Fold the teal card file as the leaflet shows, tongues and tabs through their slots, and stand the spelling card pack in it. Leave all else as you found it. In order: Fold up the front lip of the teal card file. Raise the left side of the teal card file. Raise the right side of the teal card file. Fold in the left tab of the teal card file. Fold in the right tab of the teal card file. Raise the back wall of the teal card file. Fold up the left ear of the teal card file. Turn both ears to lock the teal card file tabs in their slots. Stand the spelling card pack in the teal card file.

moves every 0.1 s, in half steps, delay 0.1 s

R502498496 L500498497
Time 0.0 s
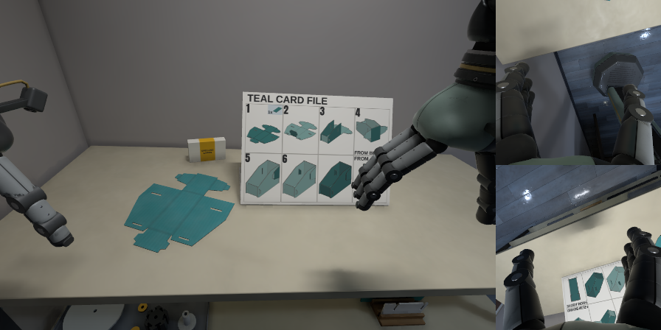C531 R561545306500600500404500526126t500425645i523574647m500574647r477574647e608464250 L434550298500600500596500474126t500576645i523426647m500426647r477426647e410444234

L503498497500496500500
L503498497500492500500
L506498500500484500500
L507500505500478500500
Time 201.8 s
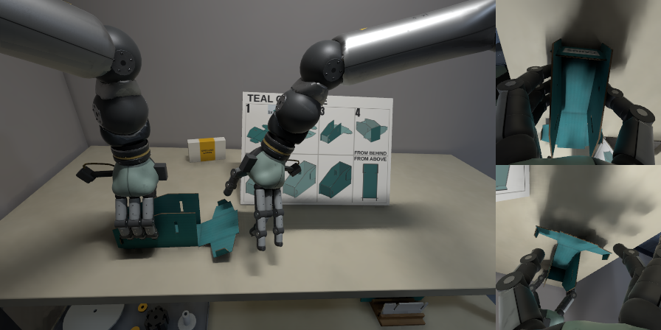C531 R503582342459591495545515412100t500441645i523603629m500558647r477603629e602490345 L454588338500600499490501600059t500538644i523462647m500462647r477461647e420482282

R506500498490528513500
R510504499489524515500
R510510499485520520500
R510514499485518523500
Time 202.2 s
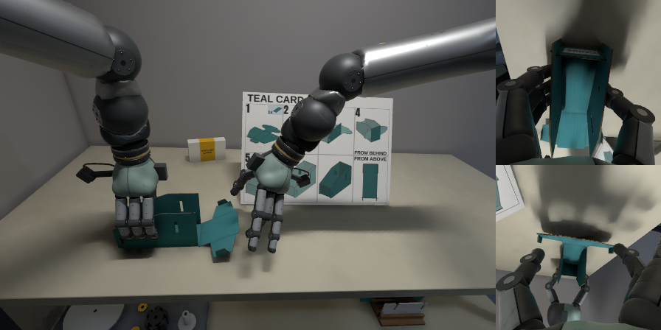C531 R504584342448585495526510404100t500441645i523603629m500558647r477603629e613497343 L454588338500600499490501600059t500538644i523462647m500462647r477461647e420482282

R510516499485516523500
R510516499485516523500
R510516499487516524500
R507518499490512519500
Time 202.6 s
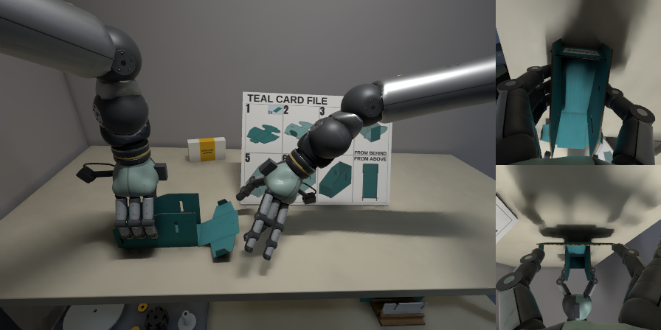C531 R506587342434574494513503401100t500441645i523603629m500558647r477603629e625507339 L454588338500600499490501600059t500538644i523462647m500462647r477461647e420482282

R503522497493508511500
R499522498
R497520500
R496516498
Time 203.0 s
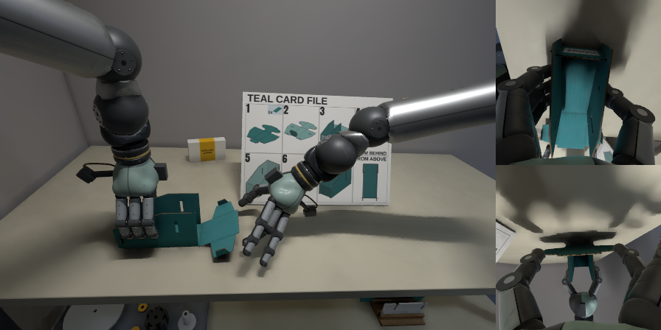C531 R506591342430571494509500400100t500441645i523603629m500558647r477603629e627511338 L454588338500600499490501600059t500538644i523462647m500462647r477461647e420482282

R497510497
hold
R502500499
hold
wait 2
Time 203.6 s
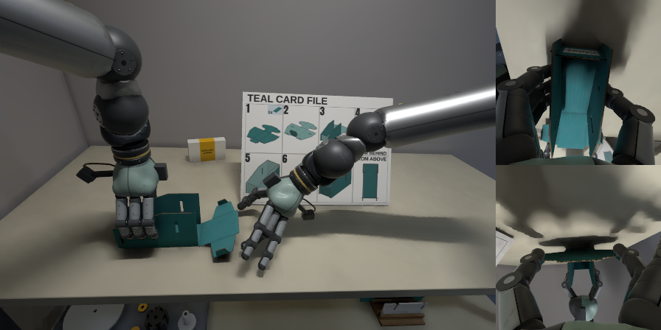C531 R505593342430571494509501400100t500441645i523603629m500558647r477603629e626512338 L454588338500600499490501600059t500538644i523462647m500462647r477461647e420482282

hold
R499500498
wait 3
R497500500
R496500501
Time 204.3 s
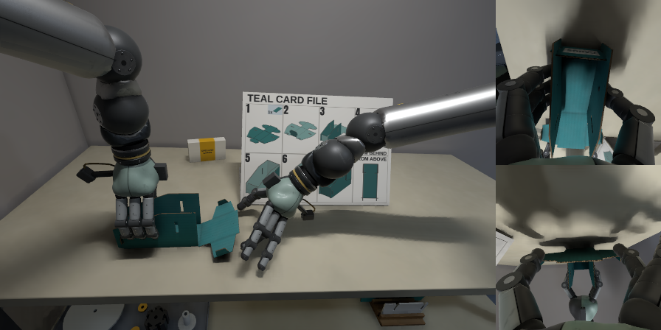C531 R505593342430571494509501400100t500441645i523603629m500558647r477603629e625513338 L454588338500600499490501600059t500538644i523462647m500462647r477461647e420482282

R493500498e490496506
R490500498
R487500500
R484502500
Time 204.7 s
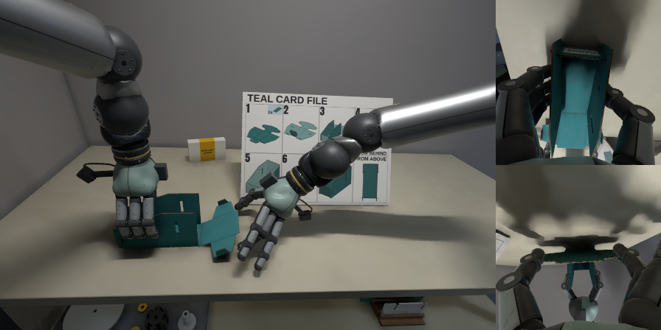C531 R503594342430571494509501400100t500441645i523603629m500558647r477603629e623512339 L454588338500600499490501600059t500538644i523462647m500462647r477461647e420483282

R485500497
R486498496
R487494497
R486492499
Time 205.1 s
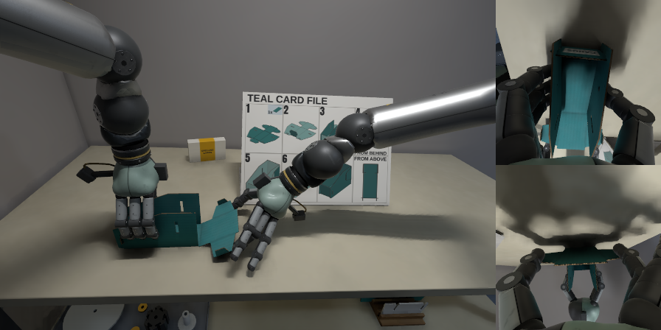C531 R500594342430571494509500400100t500441645i523603629m500558647r477603629e621513339 L454588338500600499490501600059t500538644i523462647m500462647r477461647e420483282

R486490499
R487492497
R487492497
R487492497
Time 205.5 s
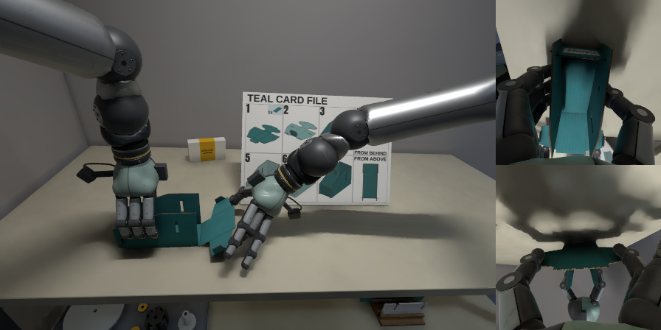C531 R497592342430571494509500400100t500441645i523603629m500558647r477603629e618513340 L454588338500600499490501600059t500538644i523462647m500462647r477461647e420483282

R487492497
R487492497
R487490497
R489490496
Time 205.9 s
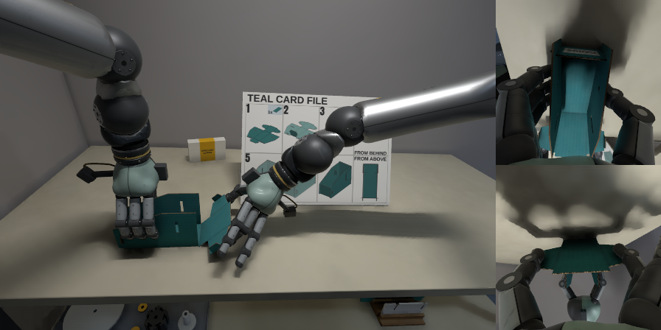C531 R494591342430571494509501400100t500441645i523603629m500558647r477603629e616512341 L454588338500600499490501600059t500538644i523462647m500462647r477461647e420483282

R489490496
R490490498
R490488498
R489488496t500499499
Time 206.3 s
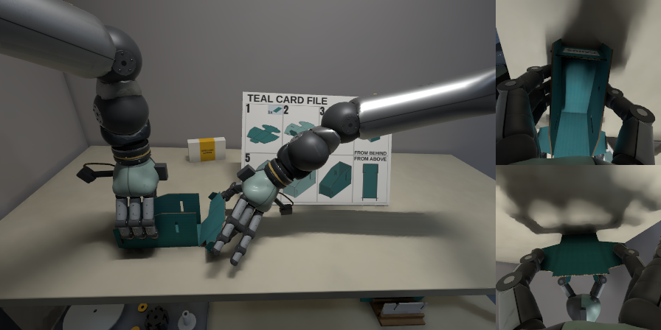C531 R492589341430571494509500400100t500441645i523603629m500558647r477603629e614512341 L454588338500600499490501600059t500538644i523462647m500462647r477461647e420483282

R487488497
R487490497
R487492497
R487494497
